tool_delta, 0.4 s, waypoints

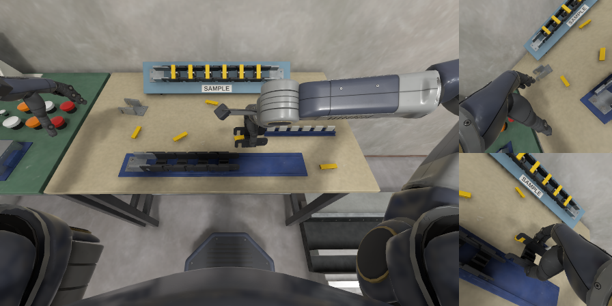R 66 426 334, 0 100 -6, -6 6 100, 51, tips 15 13 124, 24 79 125, 7 79 125, -10 40 57, -21 40 52. L -437 344 333, 0 100 0, -18 0 -98, 96, tips 15 12 123, 21 -106 124, 4 -106 125, -13 -107 122, -28 -104 102. Base. Head 0 58. Camera 1375, 0 85 53, 100 0 0

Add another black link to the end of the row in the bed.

R518451522503500505485t501521497i499490499m500490498r500502499l500500500 L500500500 B500500500 E499499
